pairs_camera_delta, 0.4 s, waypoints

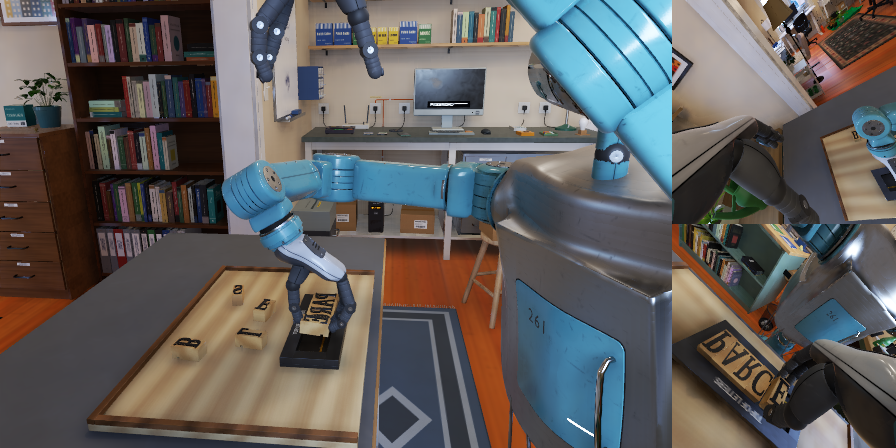R -30 145 769, -10 95 29, 99 12 -6, 39, tips 15 20 124, 21 74 125, 4 74 125. L -15 -161 511, 1 96 29, 96 -9 26, 96, tips 15 12 123, 21 -106 124, 4 -106 125. Base. Camera 1280, -1 -96 -29

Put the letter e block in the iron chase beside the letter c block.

R: position x=+1 y=+5 z=+6 rotation rx=-0.7 ry=+1.1 rz=-3.7 grip=-15 thumb thumb_x=+1 thumb_y=+18 thumb_z=-4 index index_x=+0 index_y=-12 index_z=-3 middle middle_x=+0 middle_y=-7 middle_z=-2 | L: position x=+0 y=+0 z=+0 | base forward=+0 left=+0 turn_left=+0.0
